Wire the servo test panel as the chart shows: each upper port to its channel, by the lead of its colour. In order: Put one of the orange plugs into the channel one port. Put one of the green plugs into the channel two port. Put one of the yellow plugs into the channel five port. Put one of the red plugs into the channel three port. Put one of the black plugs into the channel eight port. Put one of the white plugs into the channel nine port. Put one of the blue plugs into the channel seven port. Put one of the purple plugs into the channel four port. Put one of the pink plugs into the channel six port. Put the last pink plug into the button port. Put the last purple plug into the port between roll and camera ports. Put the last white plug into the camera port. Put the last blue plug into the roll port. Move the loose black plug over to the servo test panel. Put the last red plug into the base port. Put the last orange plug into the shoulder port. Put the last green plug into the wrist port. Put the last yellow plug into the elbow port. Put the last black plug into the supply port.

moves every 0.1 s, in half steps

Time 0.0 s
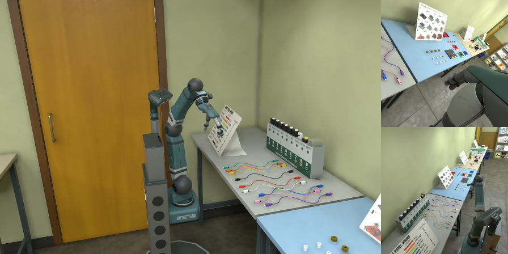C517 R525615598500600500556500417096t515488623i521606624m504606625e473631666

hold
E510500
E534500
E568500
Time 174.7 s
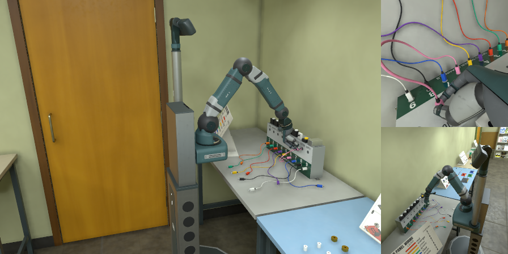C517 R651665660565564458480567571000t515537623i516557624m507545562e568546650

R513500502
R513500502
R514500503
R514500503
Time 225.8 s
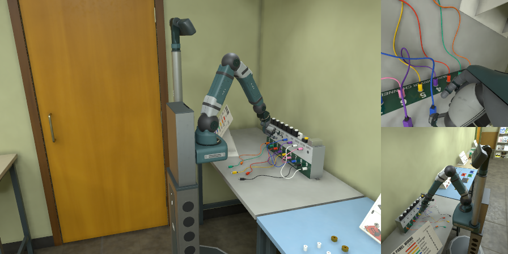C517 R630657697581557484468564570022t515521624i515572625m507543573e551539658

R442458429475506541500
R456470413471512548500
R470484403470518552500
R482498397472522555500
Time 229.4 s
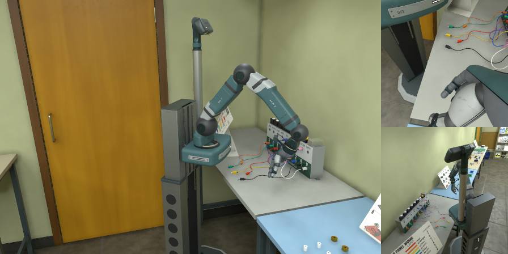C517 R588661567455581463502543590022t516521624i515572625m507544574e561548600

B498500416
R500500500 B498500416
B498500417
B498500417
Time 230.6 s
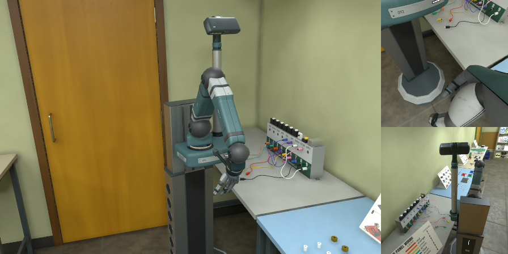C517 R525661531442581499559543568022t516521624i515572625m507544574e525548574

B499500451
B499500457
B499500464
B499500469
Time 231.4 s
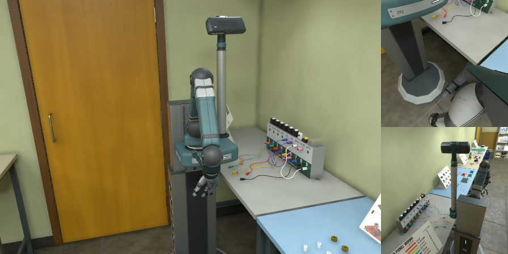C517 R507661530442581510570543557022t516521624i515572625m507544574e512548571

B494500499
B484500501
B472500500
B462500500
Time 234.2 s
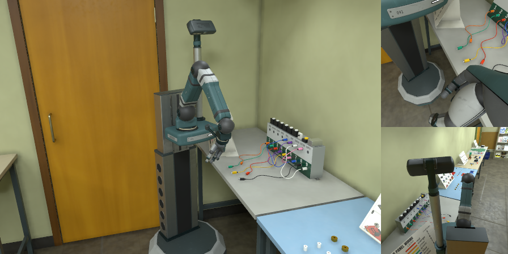C517 R525661616442581488545543578022t516521624i515572625m507544574e513548656

B500500579
B500500580
B500500579
R500500500 B500500577
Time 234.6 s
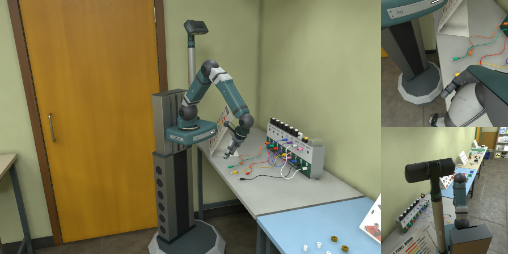C517 R547661629447581475525543587022t516521624i515572625m507544574e526548664

B500500575
B500500571
B500500565
B500500558
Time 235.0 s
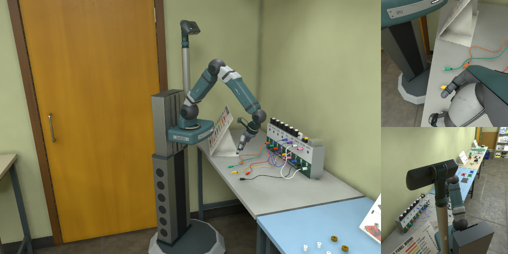C517 R564661644453581464506543590022t516521624i515572625m507544574e536548675

B500500550
B500500542
R498500499 B500500534
B500500525
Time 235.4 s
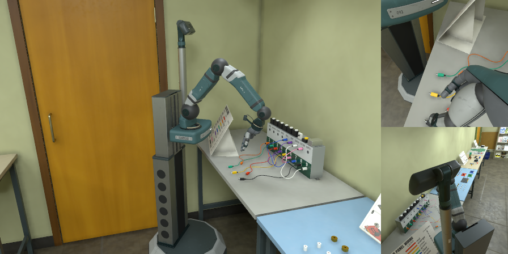C517 R572661654458581459495543590022t516521624i515572625m507544574e541548683

B500500514
R500500498
hold
hold
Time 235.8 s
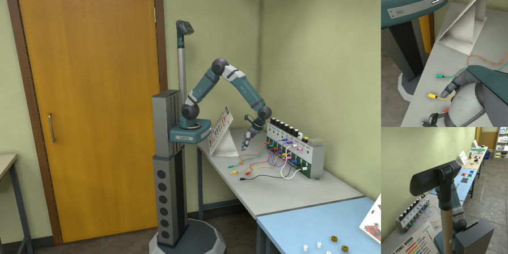C517 R573661656459581458494543590022t516521624i515572625m507544574e542548684

hold
R499486494500502500500
R500478488500504502500
R502512475506506509500
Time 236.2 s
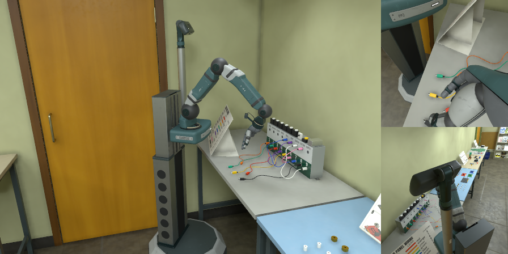C517 R572658654457581460495543590022t516521624i515572625m507544574e541548684

R504556463511508518500
R508580454520510531500
R508588456525510540500
R507590458528510542500
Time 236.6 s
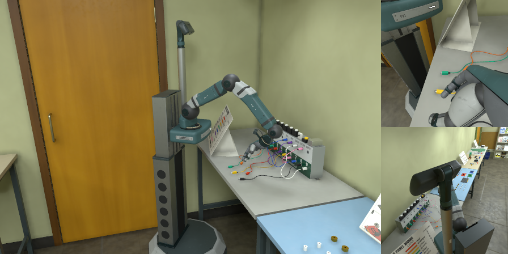C517 R573675644435572477494526596022t516521624i515572625m507544574e555569669

R506588462527508540500
R506580475524506532500
R503568485516502524500
R503550495508502511500
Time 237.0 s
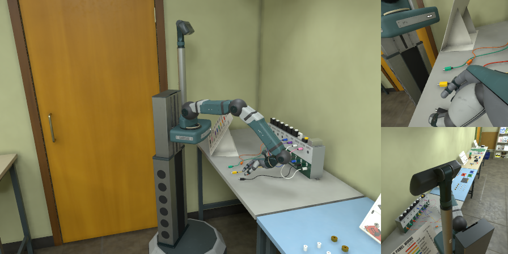C517 R573691639420559491494508600022t516521624i515572625m507544574e564601658

R502534502
R503518504
hold
R502500500500500500500
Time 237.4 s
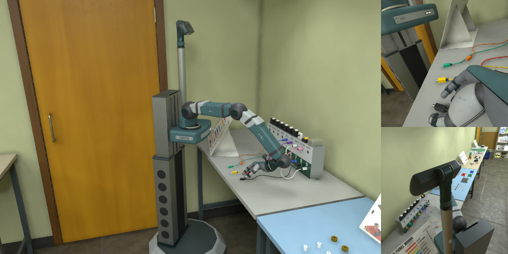C517 R573694639420559490494508599022t516521624i515572625m507544574e564607657

R500498500
R498500502t500505500i500495500
R495510507504498499500
R492520512506496499500t500505500
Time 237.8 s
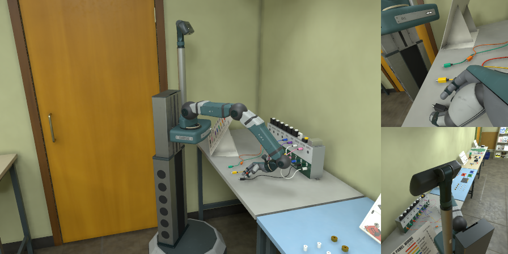C517 R572696640420559490493506600016t516525624i516568625m507544574e564607657

R494526509506496501500t500504500i500496500
R495526507506496501500t500504499i500495499
R496522503t501516495i502483495m500500498
R498514500t500503499i500496499m499500500
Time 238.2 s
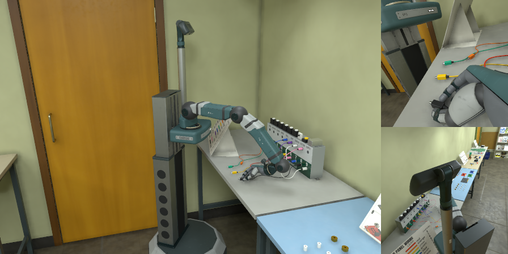C517 R571701641420559491491503600002t516534622i516558623m507544573e565612658

Rt501515496i502486496m500500498
R500502500t502525490i504477489m500500497
Rt503532484i505471484
Ri505472484m500500497
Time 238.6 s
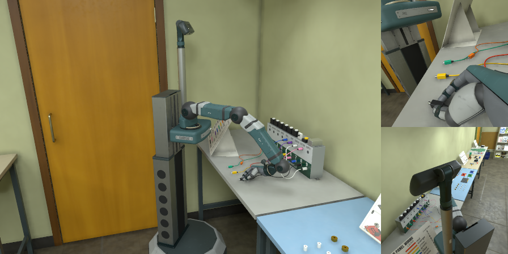C517 R571701641420559491491503600000t517536622i517557623m507544570e565612658

Rt503532484i505470483m500500497
Rm500500497
Rm500500497
hold
Rm500500497
R500500500
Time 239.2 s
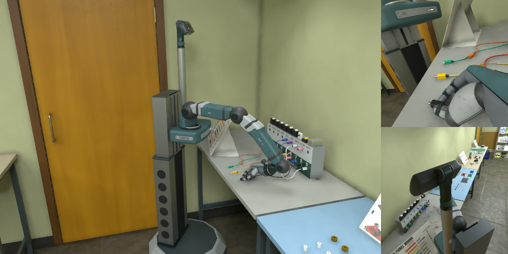C517 R571701641420559491491503600000t517537622i517557623m507544566e565612658

R500492500
R502482500m500501498
R508470501496500501500
R513460502490502500500
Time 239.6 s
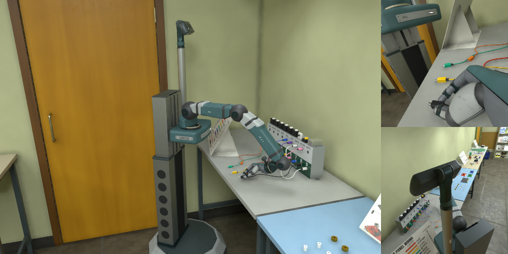C517 R573696641420559490491505599000t515537622i517557624m507545563e565609658

R523450502474510501500
R531446503458518501500
R535446502451526500500
R537450502447530499500
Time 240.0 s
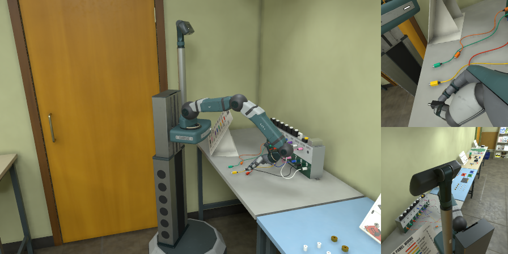C517 R579685642418554484506536593000t515537622i517557624m507545563e565596662

R536456500449536497500
R536460500450538495500
R536464498452540494500
R536466498456544492500
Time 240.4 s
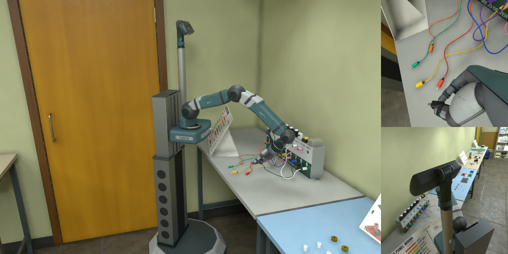C517 R588676642415552489532567568000t515537622i517557624m507545563e563583666

R534468496457546489500
R532468498459546489500
R532470496463548486500t507531484i506469482
R534472496465550484500
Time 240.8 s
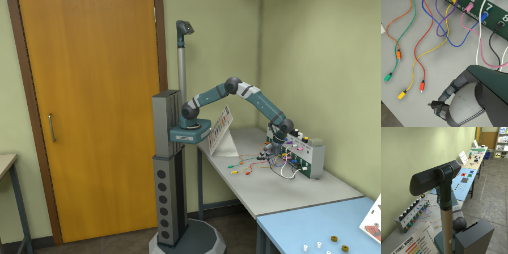C517 R595670643419558503556577529000t515537622i517557624m507545563e559573670

R532474496467552484500
R532476498470552481500
R532476498474552480500
R532476498476554478500
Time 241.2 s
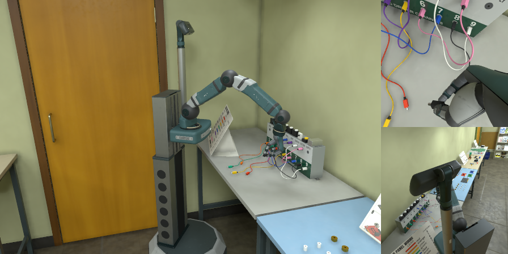C517 R603665643432571519570570487000t516537622i516557623m507545563e554564673

R532480498477554476500
R532482498481554475500
R533482500485554472500
R535484500487554470500
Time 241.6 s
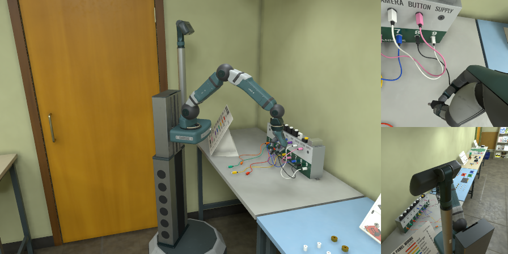C517 R612661643459586532569552449000t516537622i516557623m507545563e548556678

R535486502490554467500
R535490502492552467500
R537492502496552464500
R537496502499552462500
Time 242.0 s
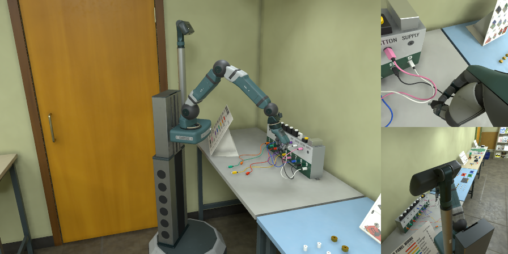C517 R621660644497593537553533422000t516537622i516557623m507545563e543550681

R539502503501548461500
R541504503505546459500
R543510505509546458500
R546514506512544455500
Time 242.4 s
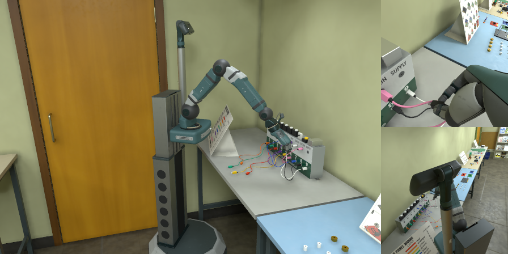C517 R632661645538586535531524408000t516537622i516557623m507545563e543550683

R552518507514542453500
R558520508516536454500
R557520510517528460500
R550516509515520469500
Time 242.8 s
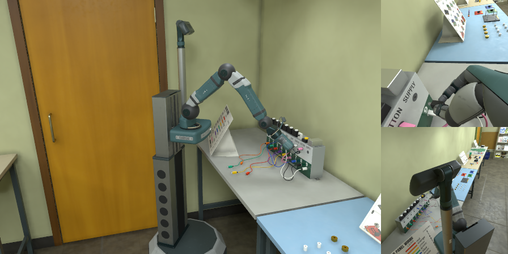C517 R646664646570564531516528405000t516537622i516557623m507545563e551556683

R540510509507508483500
R530506507
R515504503500500498500
hold
